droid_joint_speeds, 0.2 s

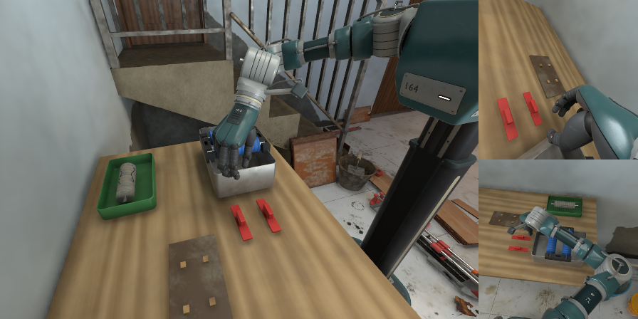R joints 69 43 -72 111 60 -66 30, 531 -26 123, -1 1 -100, 79 61 0, 30, tips 15 25 124, 23 69 125, 6 70 125, -10 40 66, -21 39 60. Torso joints 714. Camera 646 364 432, -23 -79 -57, -96 29 -1

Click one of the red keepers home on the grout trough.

[-0.09, -0.39, -0.08, -0.06, -0.65, -0.34, 0.93, 0.69, 0.000, 0.000, 0.000, 0.000, 0.000, 0.000, 0.000, 0.000, 0.000, 0.000, 0.000, 0.000, 0.000, 0.000, 0.000, 0.000]
